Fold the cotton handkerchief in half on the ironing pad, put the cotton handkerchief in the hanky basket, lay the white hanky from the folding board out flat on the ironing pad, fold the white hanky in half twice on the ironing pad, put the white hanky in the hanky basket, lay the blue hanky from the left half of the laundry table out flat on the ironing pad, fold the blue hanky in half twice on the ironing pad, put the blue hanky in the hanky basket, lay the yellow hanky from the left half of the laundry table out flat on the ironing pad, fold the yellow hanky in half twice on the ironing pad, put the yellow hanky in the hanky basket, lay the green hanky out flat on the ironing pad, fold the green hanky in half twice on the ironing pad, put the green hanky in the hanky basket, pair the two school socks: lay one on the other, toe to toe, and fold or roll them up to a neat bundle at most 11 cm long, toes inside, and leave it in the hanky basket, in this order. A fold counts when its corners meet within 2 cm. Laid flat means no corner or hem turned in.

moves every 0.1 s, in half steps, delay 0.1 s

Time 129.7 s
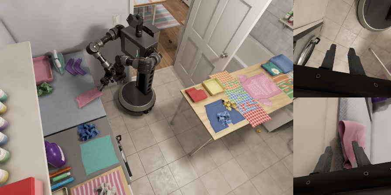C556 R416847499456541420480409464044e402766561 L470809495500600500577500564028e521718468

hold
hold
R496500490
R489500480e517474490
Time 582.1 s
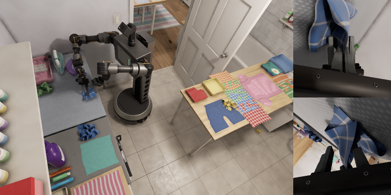C556 R389838486534555423530571564040e355774596 L394830492422554469462419455002e442743478

R484502495492488519500
R485500493493488518495
R485500493493490515500
R485500493493492512495
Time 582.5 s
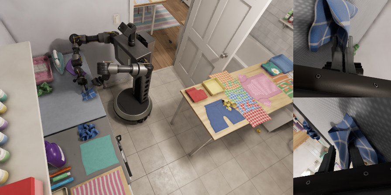C556 R386838485534555423513578561030e355773595 L394830492422554469462419455002e442743478

R484502495494492511500
R487502494498494509495
R487502494498494509500
R491500495498496506495
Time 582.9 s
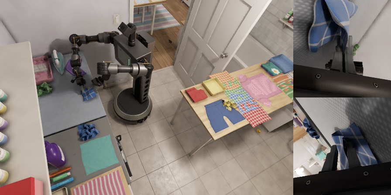C556 R383839483534555423504581559020e355773594 L394830492422554469462419455002e442743478

R494500498497498503500
R498500499499498502495
hold
R500500500
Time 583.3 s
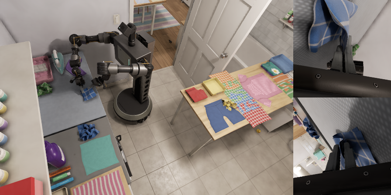C556 R382839483534554423501581558010e355773593 L394830492422554469462419455002e442743478

hold
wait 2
R500502500500500503503 L499506502498502496500
R497502500501498506500 L499512502495504493500
R497504500502496510496 L497518500493504489500
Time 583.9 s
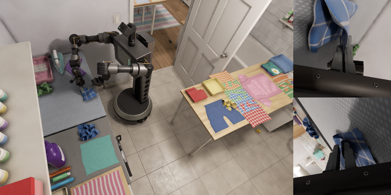C556 R381839483534555423500581558013e355773593 L394831492422555469461419456002e442743478

R494506501504494511500 L494522501492506488500
R496506502504492511500 L496524502492506488500
R496506502503492513500e501482486 L496526502490508487500
R496508502503492513500 L496526502490508487500
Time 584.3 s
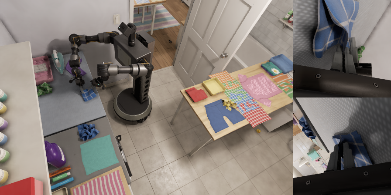C556 R381840483533559426492580560007e355771591 L393835492425559468453420462002e442745476

R496508502503492513500 L496526502492508488500e503524477
R496508502501494511500 L499524502493508489500e504530473
R496506502502494510500 L500522500496508489500e505524475
R497504500502496507500 L499516502496506492500e504516483
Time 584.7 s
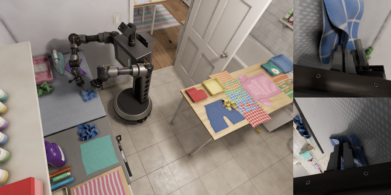C556 R380842484531563428482578560007e355768589 L392841493429563469444423470002e442750473

R497500500501496506500 L499510502497504495500e502510491
R492500504 Le501506496
R485500506500500500505
R475500508
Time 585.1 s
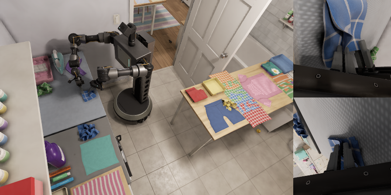C556 R379842484531564430477577560007e355767588 L392843493431565469440424474002e442752471

R470500509500500500500
R466498511
R467498512
R471496517502506501500
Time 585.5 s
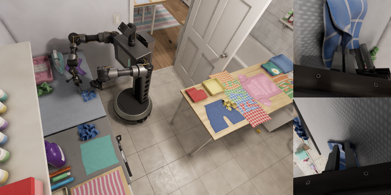C556 R372842486531564430477577560012e355767591 L392843493431565469440424474002e442753471

R474492523505510504504
R479488526507514503500
R483484527507516503500
R484484529506518505500
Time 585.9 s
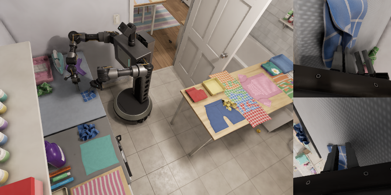C556 R367841490526567430480575564016e354765595 L392843493431565469440424474002e442753471

R484484529506520505504
R486486530507520503500e500472523
R489484530509520502500
R489482530509522502500
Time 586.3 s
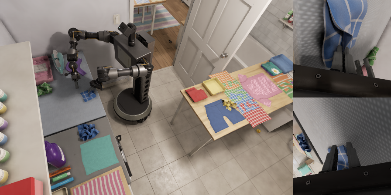C556 R364838496514571430487571569020e354760601 L392843493431565469440424474002e442753471

R492482529507522501500
R493482531507522501500
R495480532507524501500
R495480532507524501500
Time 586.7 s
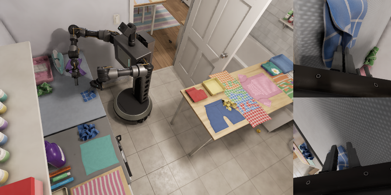C556 R362834502503574433498567574020e354755605 L392843493431565469440424474002e442753471

R494480529507524501500
R494484526506522499500
R495484525506520499506
R496488520506514499500
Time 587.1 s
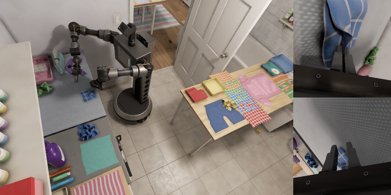C556 R361830509491577437511564576020e355750608 L392843493431565469440424474002e442753471

R500492513504508501500
R501498506502504501500
R499498502500502500500
hold
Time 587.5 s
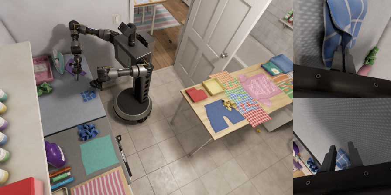C556 R361828512487579440516562577026e355748609 L392843493431565469440424474002e442753471

R500500500
hold
hold
hold
R499496517503504500500e503486505 L497496497500500500512
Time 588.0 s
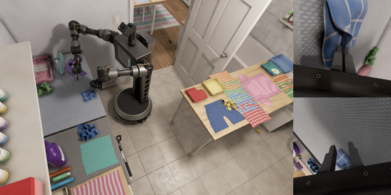C556 R361828512487579440517562577026e355748609 L392843493431565469440424474002e442753471

R496494533507508498500 L494490498
R496492543507510498500 L491490505
R496494543507510498500 L489496517
R496496543507510498500 L486500527
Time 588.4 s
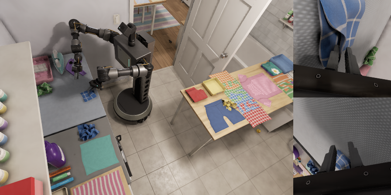C556 R360827517485581443521559578026e356745612 L391842493431565469440424473014e442752471

R494494542507510498504 L484500529
R494494542508508499500 L485498531
R496494540508508499500 L485494531
R499496527506506499500 L490490522504494498500
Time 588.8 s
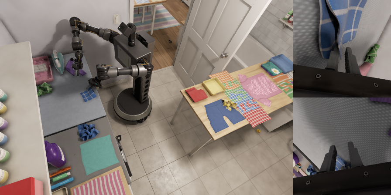C556 R359826526482583448527555579030e357743617 L388842498431565469440424474014e440752476

L497488507508486496500
L500482500512478494500
R500500497 L500478500516472493503
L498476499515468491500e500476516
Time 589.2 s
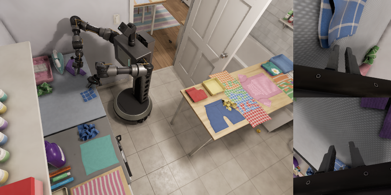C556 R359826529481585450529553580030e357742619 L386839501435569467441428464014e439751479

L500476500516468490500e501466521
L501480496518468491500e502464520
L502484488516468493503e504474508
L505490481516468493500e505478504
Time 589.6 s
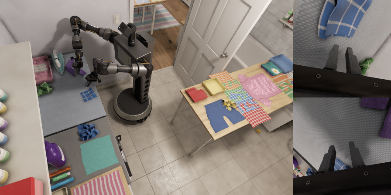C556 R359826530481585450529553580030e357742619 L386834501450578462448438441020e440744483

L506492479518468491500e506478499
L505492478516468490500e506484492
L506492479516468490504e504496488
L506494477516468493500e504500485
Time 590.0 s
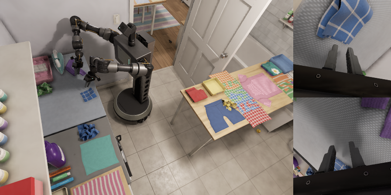C556 R359826529481585450529553580030e357742619 L387833497462584461459447426020e441741482

L506494477516468493500e506494487
L506494479518468491500e506486492
L506492479518468491503e505492491
L506492479516470493500e504496488
